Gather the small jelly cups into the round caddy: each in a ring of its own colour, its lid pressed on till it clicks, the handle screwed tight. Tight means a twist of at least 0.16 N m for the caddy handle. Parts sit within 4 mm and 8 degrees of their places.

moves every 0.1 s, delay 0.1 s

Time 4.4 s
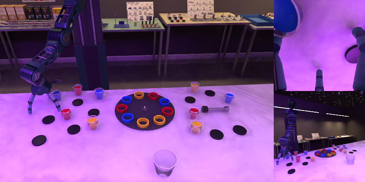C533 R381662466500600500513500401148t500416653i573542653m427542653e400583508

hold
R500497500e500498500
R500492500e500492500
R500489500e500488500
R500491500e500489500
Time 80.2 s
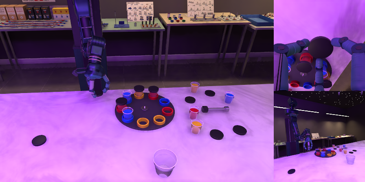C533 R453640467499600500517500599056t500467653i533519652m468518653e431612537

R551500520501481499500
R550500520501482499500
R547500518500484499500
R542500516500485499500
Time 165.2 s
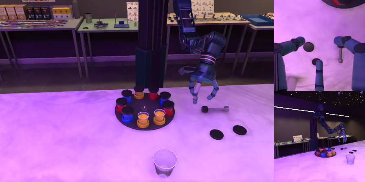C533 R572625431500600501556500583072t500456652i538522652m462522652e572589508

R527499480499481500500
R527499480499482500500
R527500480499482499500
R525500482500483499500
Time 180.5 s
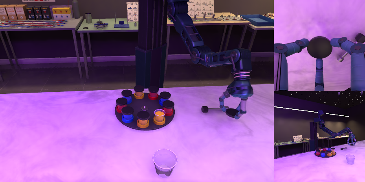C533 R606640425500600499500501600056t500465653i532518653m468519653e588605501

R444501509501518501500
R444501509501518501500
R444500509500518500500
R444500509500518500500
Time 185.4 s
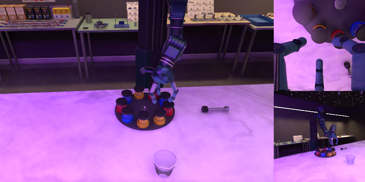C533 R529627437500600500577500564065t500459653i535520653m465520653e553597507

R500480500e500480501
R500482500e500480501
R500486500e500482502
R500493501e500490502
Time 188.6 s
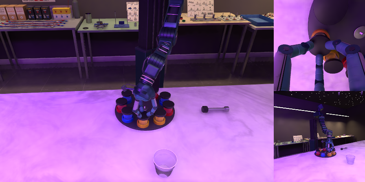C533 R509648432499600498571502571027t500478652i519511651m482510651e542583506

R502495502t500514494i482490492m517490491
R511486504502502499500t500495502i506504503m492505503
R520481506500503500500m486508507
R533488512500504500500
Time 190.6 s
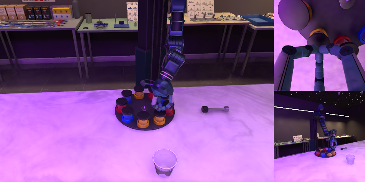C533 R531645439500600500576500564010t500485650i510506648m489506649e554595515

R525496535500496500500t500496501
R522504530501496500500
R516509522501497499500
R509511511
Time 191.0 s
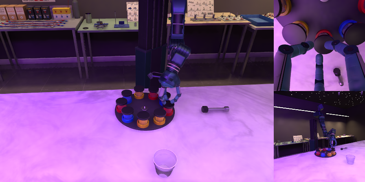C533 R540643452499600499573501568029t500477652i520511652m480511652e559604526

R503511504
R501511501
R500512500
R500514500
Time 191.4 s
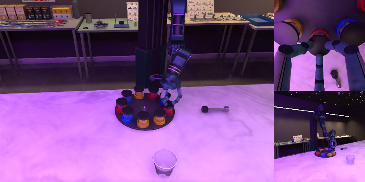C533 R542647454500600499572501569029t500477652i520511652m480511652e560606530

R500517500501500500500
hold
R500515499
R500505500t500502499i498499499m503498499
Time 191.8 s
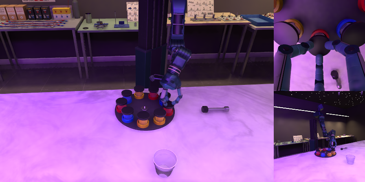C533 R542647454500600499572501569030t500477652i520511651m480511652e560606530

R500495501t500506498i493496497m508495497
R499488509t500511496i488493494m513493494
R499484520500501500500t500498501i503501502m497502502
R498489535500503500500
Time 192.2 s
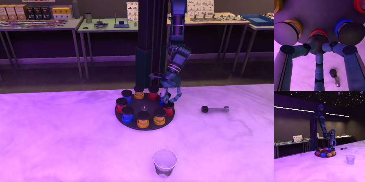C533 R541645456500600500572500569012t500484649i512507648m489506648e560607531

R497496544500503500500
R497504539500503500500
R498509528
R499510514501501500500
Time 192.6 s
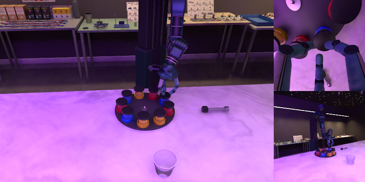C533 R540644473500600499575501566029t500477652i520511652m480511653e560612543

R500510504
R500511500
R500511500
R500512501
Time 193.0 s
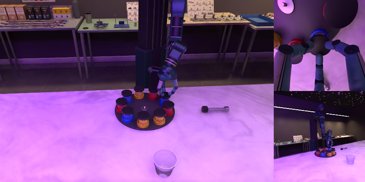C533 R540647475500600500576500565030t500477652i520512652m480511652e561613548

R500514500
hold
R500512500t500499501
R500504500t500502499i498499499m503498499
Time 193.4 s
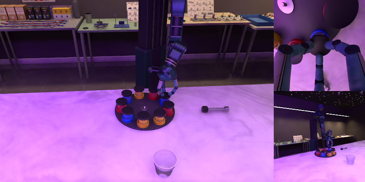C533 R540647475500600499576501565030t500477652i520512652m480511652e561613548

R500495500t500506498i493496497m508495497
R500489500t500510496i488493495m512493494
R500486500t500497502i502501502m497502502
R500490501m493504503
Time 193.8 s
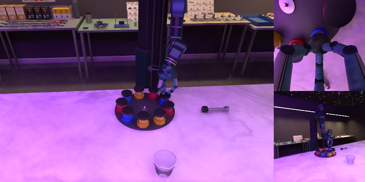C533 R540644475500600500576500565013t500484650i513507649m488507649e560613546

Rt500493503
hold
hold
hold
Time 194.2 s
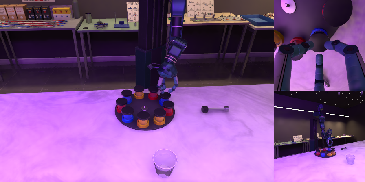C533 R540643475500600500576500565029t500477653i520511652m480511652e560613546

hold
R504492500496499500500t500495500i505503500m495503501
R509484499493499500500t500489500i510506500m490506501
R521485494493500498500t500488500i511506500m489506500
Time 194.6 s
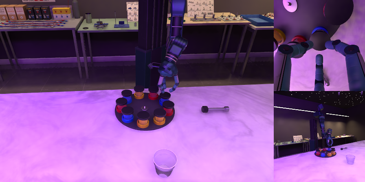C533 R542640474500600495575503566039t500472653i524514653m476514653e561613547

R533490489494503494500
R541495486494510490500
R544498486495517487500
R545500486496520486500
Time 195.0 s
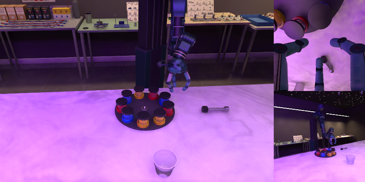C533 R556637470509599486582500558056t500464653i531518653m469518652e563613546

R546500485497521487500
R547501485498521488500
R547503484500521490500
R545512485504519494500
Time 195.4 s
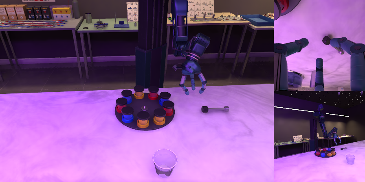C533 R579637462522595477595485526056t500464653i531518653m469518652e570609538

R540520486509516498500
R526525490514510502500
R512524494516503504500
R503519497514500504500
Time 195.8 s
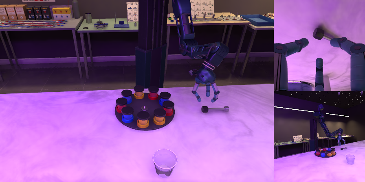C533 R591646458518598488598483508056t500464653i531518653m469518652e577604529

R500512499510500503500
R499505500505500502500
R500501501
hold
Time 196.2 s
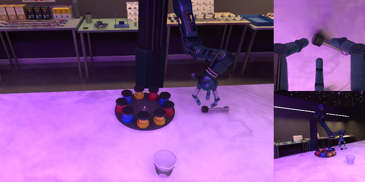C533 R591650458514599501599486506056t500464653i531518653m469518652e580599521

hold
R500507500
R501515500
R502521500
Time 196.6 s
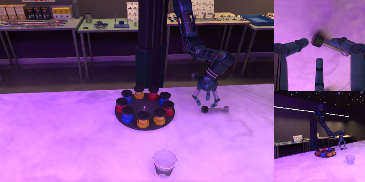C533 R591653458514599501599486506056t500464653i531518653m469518652e580599521

R503522500
R503517500
R502511500
R501506500
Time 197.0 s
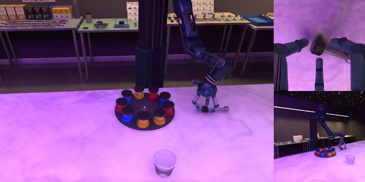C533 R592661458514599501599486506056t500464653i531518653m469518652e580599521

hold
hold
hold
Rt500506500i495497500m504498500
hold
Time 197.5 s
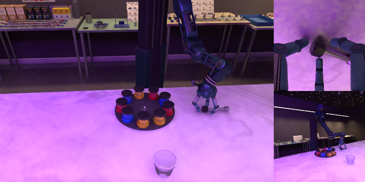C533 R592662458514599500599486506056t500464653i531518653m469518652e580599521

Rt500506500m504498500
Rt500506500i495497500m504498500
Rt500506500i495497500m504498500
Rt500506500i495497500m504498500
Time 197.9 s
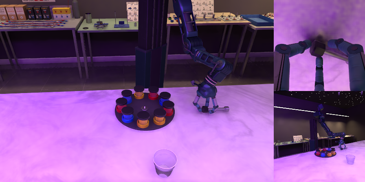C533 R592662458514599500599486506042t500472653i525515653m474515652e580599521

Rt500506500i495497500m504498500
Rt500500499i495497500m504498500
Rt500499499i500500499m504498500
Rt500505498i496497498m503498499
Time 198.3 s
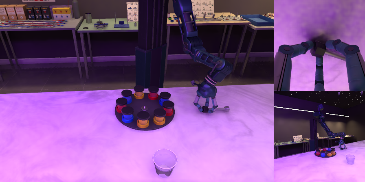C533 R592662458514599500599486506034t500475653i521512653m477513653e580599521

Rt500512496i488493494m510494495
Rt500515495i484490493m514492493
R500497500498500499500m514492493
R499493501494500497500
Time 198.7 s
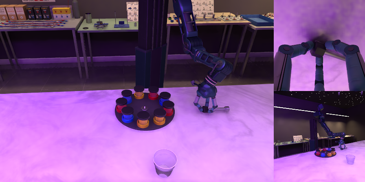C533 R592662458514599500599486506030t500477652i520512652m479512652e580599521

R497486501488500496500
R495477502482500495500m513493494
R495471502477499498500t500514494i484491492m514492493
R495471502475498503500t500516493i482490491m516491492
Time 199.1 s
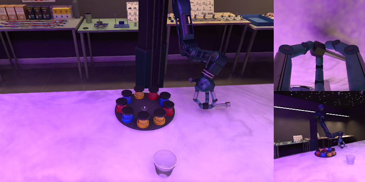C533 R591654458519596480598482510030t500477653i520512652m479512652e577605531

R497472500475497508500t500518492i480489489m518490491
R498475500476496512500i479489489m519490491
R498476499476495514500t500519492
R496476499477495515500m518490491
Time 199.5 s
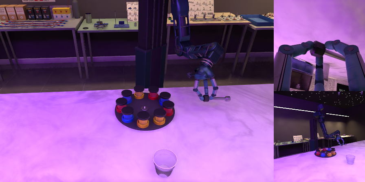C533 R589642457509584447598501519030t500477653i520511652m480512651e574612546

R496475500478494516500
R496475500479493517500
R495475499480493518500
R493475497481494519500
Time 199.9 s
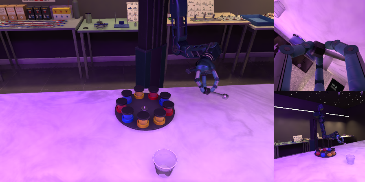C533 R587630456497564423592532523030t500477653i520511652m480512652e571615558

R490476495482494520500
R487478494484495521500
R483480493486496523500
R479483491488497525500
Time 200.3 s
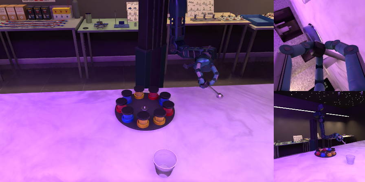C533 R582620454488540409575563518030t500477653i520511652m480512652e567616564

R475487489490498526500
R473492488493498526500
R472496487497498527500
R470498487499499528500
